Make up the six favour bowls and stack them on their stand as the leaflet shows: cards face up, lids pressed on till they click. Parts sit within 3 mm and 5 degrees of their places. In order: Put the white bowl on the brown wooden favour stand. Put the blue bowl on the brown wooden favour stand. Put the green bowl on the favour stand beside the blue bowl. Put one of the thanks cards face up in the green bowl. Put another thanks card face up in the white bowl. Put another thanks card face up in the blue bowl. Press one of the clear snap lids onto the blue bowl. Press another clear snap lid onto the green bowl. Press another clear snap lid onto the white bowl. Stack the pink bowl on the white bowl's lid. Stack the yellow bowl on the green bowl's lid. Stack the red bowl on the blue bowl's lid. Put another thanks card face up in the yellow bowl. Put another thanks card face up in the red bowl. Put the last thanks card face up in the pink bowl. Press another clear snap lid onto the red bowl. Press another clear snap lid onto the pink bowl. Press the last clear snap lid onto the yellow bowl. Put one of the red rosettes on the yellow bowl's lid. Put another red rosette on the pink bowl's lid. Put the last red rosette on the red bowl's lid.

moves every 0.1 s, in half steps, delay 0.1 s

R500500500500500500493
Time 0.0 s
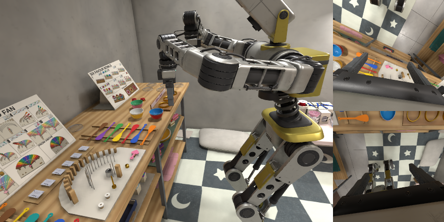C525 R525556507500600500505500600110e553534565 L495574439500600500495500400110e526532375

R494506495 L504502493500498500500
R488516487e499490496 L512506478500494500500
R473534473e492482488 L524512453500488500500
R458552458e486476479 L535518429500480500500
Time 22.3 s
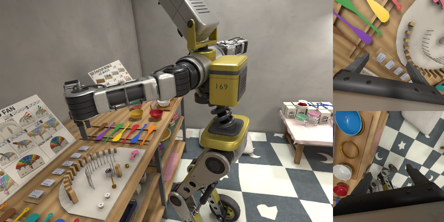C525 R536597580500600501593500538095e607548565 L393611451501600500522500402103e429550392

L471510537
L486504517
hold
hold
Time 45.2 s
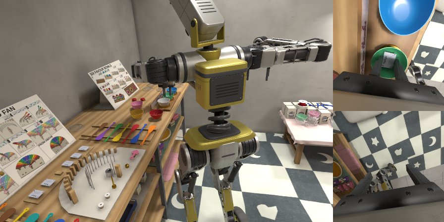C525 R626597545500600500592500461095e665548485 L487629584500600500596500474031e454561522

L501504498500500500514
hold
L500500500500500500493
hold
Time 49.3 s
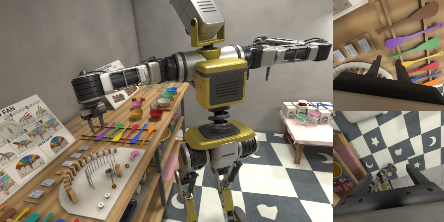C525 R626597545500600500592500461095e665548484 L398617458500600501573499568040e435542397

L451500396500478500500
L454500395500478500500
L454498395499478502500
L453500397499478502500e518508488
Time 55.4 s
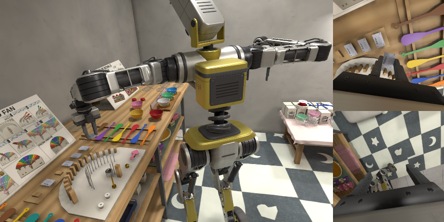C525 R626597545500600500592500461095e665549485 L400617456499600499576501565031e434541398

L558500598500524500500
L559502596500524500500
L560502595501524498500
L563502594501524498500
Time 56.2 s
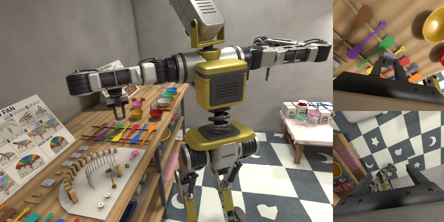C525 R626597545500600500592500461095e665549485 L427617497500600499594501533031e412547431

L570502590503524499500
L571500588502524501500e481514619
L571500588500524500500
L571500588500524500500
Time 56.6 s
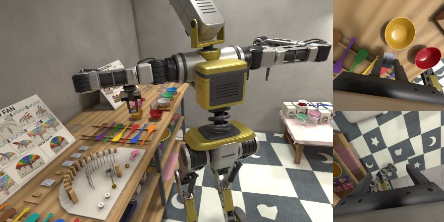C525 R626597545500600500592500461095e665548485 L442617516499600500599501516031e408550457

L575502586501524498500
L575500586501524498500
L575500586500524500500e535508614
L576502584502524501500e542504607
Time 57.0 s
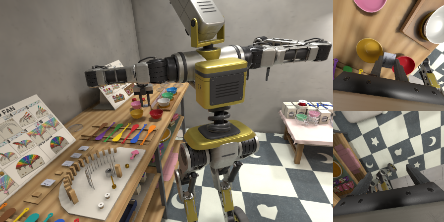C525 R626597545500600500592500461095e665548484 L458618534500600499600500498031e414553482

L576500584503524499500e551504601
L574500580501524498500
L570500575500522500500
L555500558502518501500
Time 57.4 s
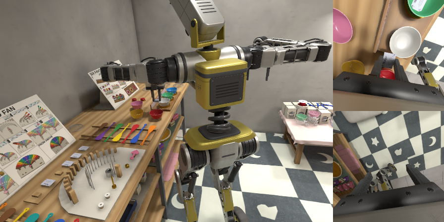C525 R626597545500600500592500461095e665549485 L474618551500600499598500481031e426554502

L537500539503512499500
L516500520
hold
hold
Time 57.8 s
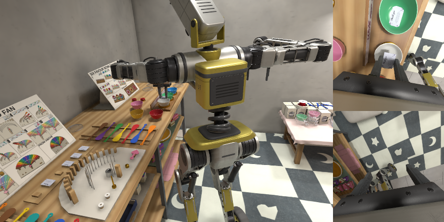C525 R626597545500600500592500461095e665549485 L481618558500600500597500474031e431555507

hold
hold
L498512499
L498526499
L500544500
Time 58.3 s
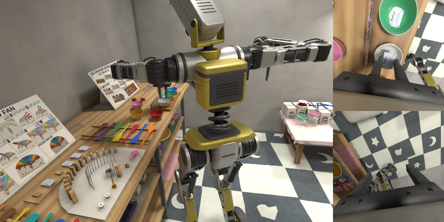C525 R626597545500600500592500461095e665549485 L481620558500600500597500474031e431556507

L500552500
L500546500
L500530500500500500500
L500514500
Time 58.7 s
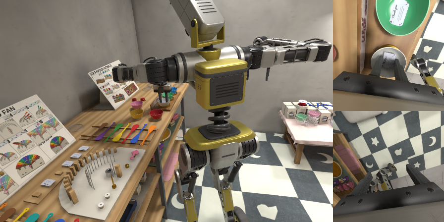C525 R626597545500600500592500461095e665549485 L481629558500600500597500474031e432560507

L500504500500500500514
hold
L500500500500500500493
hold
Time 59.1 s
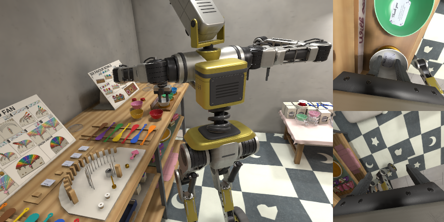C525 R626597545500600500592500461095e665549485 L481630558500600500597500474037e432561507

hold
hold
hold
L500482500
L498464499500500500505
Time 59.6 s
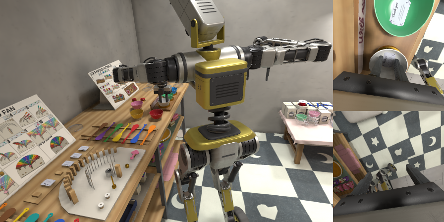C525 R626597545500600500592500461095e665549485 L481629558500600500597500474031e432560507

L494442494500498500500
L485434483500494500500
L467450459500484500497
L449478435498476499504
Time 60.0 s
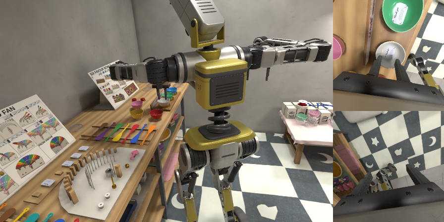C525 R626597545500600500592500461095e665549485 L477617554500600501598500479033e427555503

L436496419498472499500
L431502416498470499500e444490408
L430504413499470502500e451490403
L430506413499470502500e457490395
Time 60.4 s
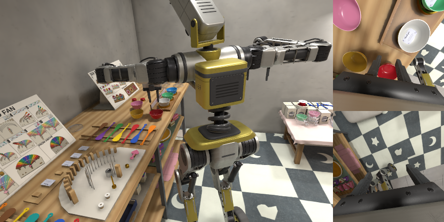C525 R626597545500600500592500461095e665548485 L463617537500600500600500501040e414553484

L430506413498468499500
L429504415498468499500
L430504413500470500500
L432504414499470502500
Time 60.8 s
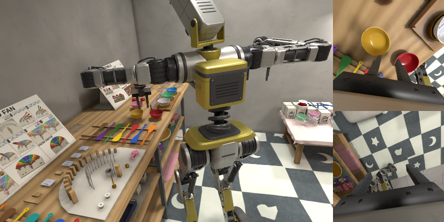C525 R626597545500600500592500461095e665548484 L448618518500600501597500524040e408551459

L432504414497470501500
L429504415498470499500
L429504415500468500500
L430504413500468500500
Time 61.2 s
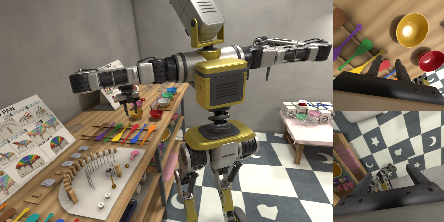C525 R626597545500600500592500461095e665548484 L433619500500600500589499545040e411547433

L430504413499470502500e541482398
L430504413499470502500e547486407
L431504416500470500500
L430506413498468499500
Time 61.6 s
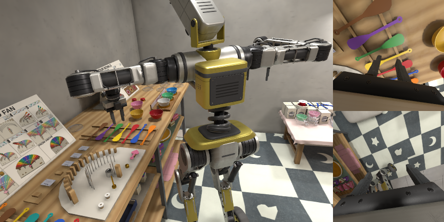C525 R626597545500600500592500461095e665548484 L418619482500600500577500564040e421543413

L430504413498468499500
L429504415500470500500e544492452
L429504415499470502500e539496459
L430504413499470502500e535498465
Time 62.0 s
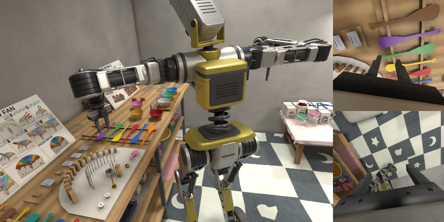C525 R626597545500600500592500461095e665549485 L402620464501600500560500580040e430541402

L432504414500470500500e525500476
L431504416500468500500e518502483
L433504417499470502500e516500487
L436504419499472502500e510502492
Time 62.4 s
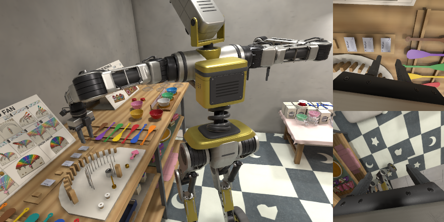C525 R626597545500600500592500461095e665548484 L388621446501600500541500591040e435541398

L451502439500478500500e505504496
L468502462500486500500e501508498
L485500483e500504500
L494500494499498502500
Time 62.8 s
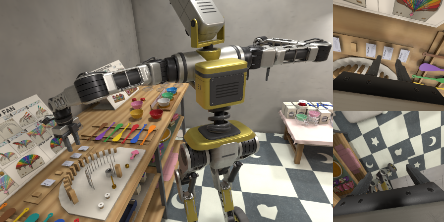C525 R626597545500600500592500461095e665549485 L380622437501600501530499595040e435542397

hold
hold
hold
L499510502500498500500
L499522502500494500500
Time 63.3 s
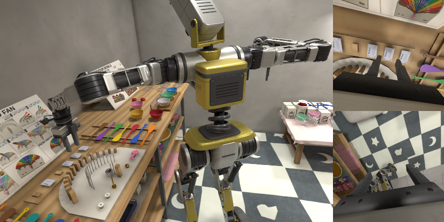C525 R626597545500600500592500461095e665549485 L380622436500600500529500596040e435542397

L499538502
L501548503
L501542503
L500526500
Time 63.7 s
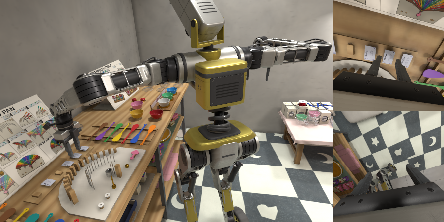C525 R626597545500600500592500461095e665549485 L380630437500600500527500596040e432544399

L500512500499498502500
L500504500
L500500500500500500500
L500500500500500500503
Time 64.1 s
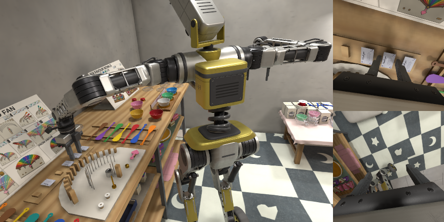C525 R626597545500600500592500461095e665549485 L380633437500600500526500596040e432544400

L500500500
hold
L500500500500500500485
hold
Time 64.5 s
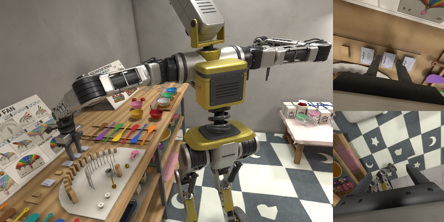C525 R626597545500600500592500461095e665549485 L380633437500600500526500597042e432544400

hold
L500500500500500500496
L500498500
L500486500e506500494
L500472500e511496491
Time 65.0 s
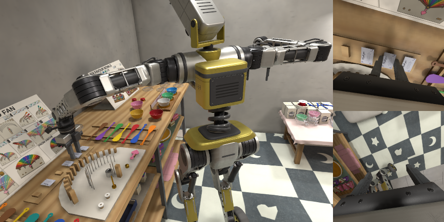C525 R626597545500600500592500461095e665549485 L380632437500600500526500597030e432544399

L501464498e511494491
L501468498
L500480500
hold
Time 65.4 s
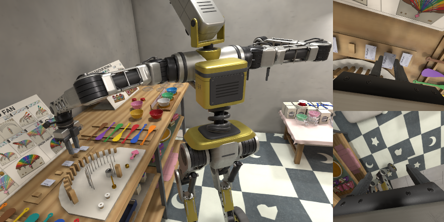C525 R626597545500600500592500461095e665548485 L380625437500600500526500597030e434543398

hold
hold
L510498514500506500500
L523496530500512500500
L542492552500522500500
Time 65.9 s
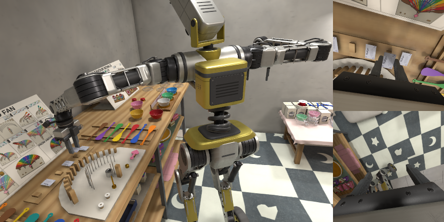C525 R626597545500600500592500461095e665548484 L381625439500600500529500596030e434542398

L561490571501530498500
L570488582501536498500e493496507
L572490586500536500500e484500513
Re502502501 L573488586500536500500e478504519
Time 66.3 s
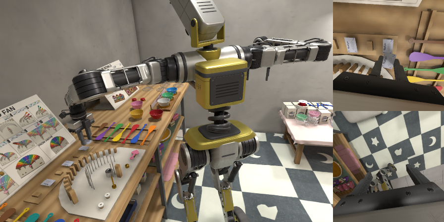C525 R626597545500600500592500461095e665548485 L394623454500600500550500587030e432541400

L573488586501536498500e469502532
L573490586499536497500e463508538
L572488586501536498500e458510549
L573488586500538500500e454510556
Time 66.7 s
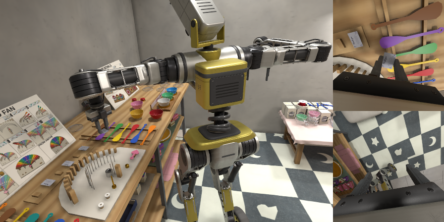C525 R626597545500600500592500461095e665549485 L410620472500600499571500571030e425542407

L573488586500538500500e450514568
L572488586501536498500e451520578
L572490586501536498500e453522586
L573490586500536500500
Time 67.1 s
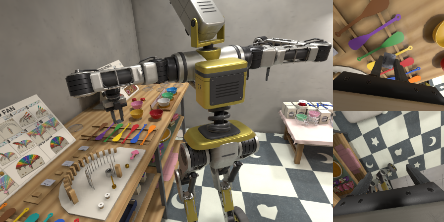C525 R626597545500600500592500461095e665549485 L426618490500600499587500549030e415545424

L571488588500536500500
L572488586501536498500
L572488586501536498500
L570488582500536500500
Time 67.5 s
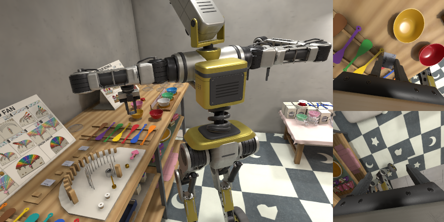C525 R626597545500600500592500461095e665549485 L441615508500600499597500524030e408549448

L565488579500534500500
L551492560501526498500
L534496539501516498500
L516498520
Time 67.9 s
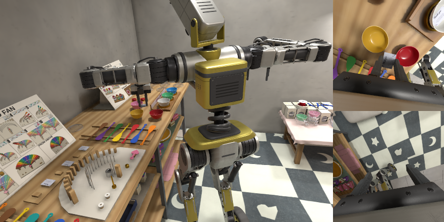C525 R626597545500600500592500461095e665549485 L454613523500600499600500502030e409552468

L504498508500502500500
L500500500
hold
hold
hold
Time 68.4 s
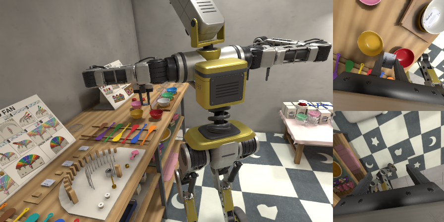C525 R626597545500600500592500461095e665549485 L455613524500600499600500500030e410552469

B500500497
B500500488
B500500474
L502500501 B500500460
R501500498 B500500448
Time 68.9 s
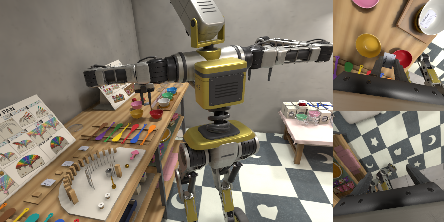C525 R630597540500600500590500456095e667549476 L459613528500600499600500495030e411552478

R501500498 B500500439
R501500498 L502500501 B500500431
B500500426
B500500424
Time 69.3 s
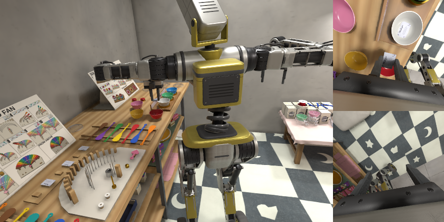C525 R645597522500600500580500440095e668549450 L474613542500600499597500477030e418552503

L500500500502502501500 B500500424
B500500427
B500500432
B500500440
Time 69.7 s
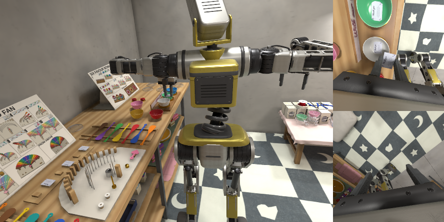C525 R657597497500600500565500424095e664549422 L495613555500600500589500455030e431552528

B500500450
L498500500 B500500462
B500500475
R500500502 L498500500500498498500
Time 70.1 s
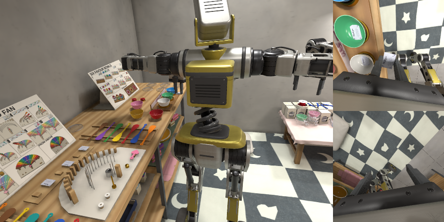C525 R661597480500600500554500416095e659549408 L509613560500600500582500443030e440552540

L498500500 B507500498
B521500501
B538500500
L502502504498500502500 B550500500
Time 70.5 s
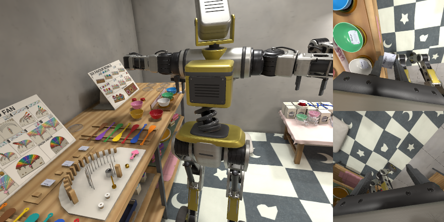C525 R663597484500600500553500415095e662549415 L511613565501600500582500443030e443552547

B556500499
B556500499
R500500500 B551500500
B541500500
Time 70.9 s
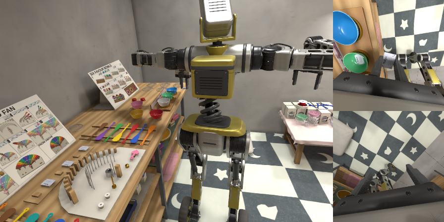C525 R672597506500600500553500415095e671549437 L520613587500600499582500443030e452552570

B526500500
B511500501
B508500511
B516500527
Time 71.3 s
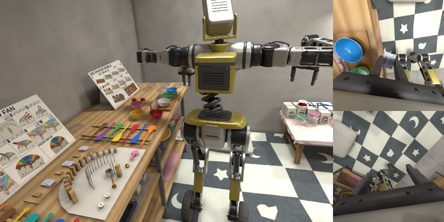C525 R675597516500600500553500416095e674549445 L523613596500600499582500443030e454552576

R500500506 L498502502 B529501544
B540502557
B546503565
B546503567
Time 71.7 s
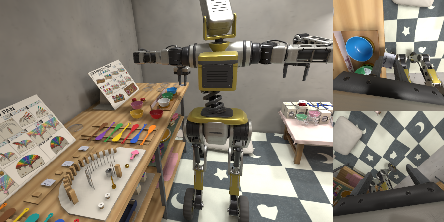C525 R675597545500600500565500424095e684549479 L513613603500600500589500455030e446552574

B543502562
R498500500 B536502552
B526501538
R501500498 B513501520
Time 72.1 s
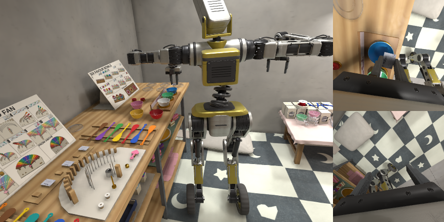C525 R668597582500600500577500436095e689549516 L499613612500600499596500471030e439552571

R502500494 L501498498
L503498499
hold
R500500500
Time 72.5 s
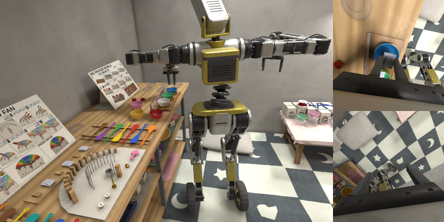C525 R667597585500600500578500437095e688549517 L497613612500600500596500473030e438552571

hold
hold
hold
L496510499
L493520496500498500500
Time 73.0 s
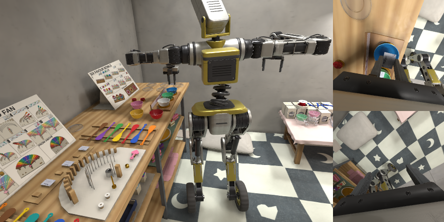C525 R667597585500600500578500437095e688549517 L497613612500600500596500473030e438552571

L491524495
L492520498502498501500
L494512498
hold
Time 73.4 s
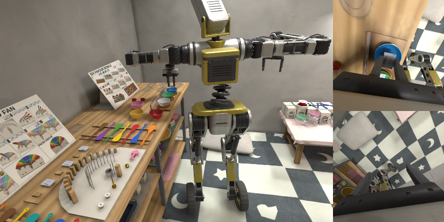C525 R667597585500600500578500437095e688549517 L495618611500600500597500474030e437553569

hold
hold
hold
L500512500
L502526501
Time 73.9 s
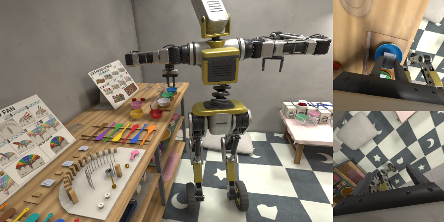C525 R667597585500600500578500437095e688549517 L495619611500600500597500474030e437553569

L502544501
L500552500
L500544500
L500528500
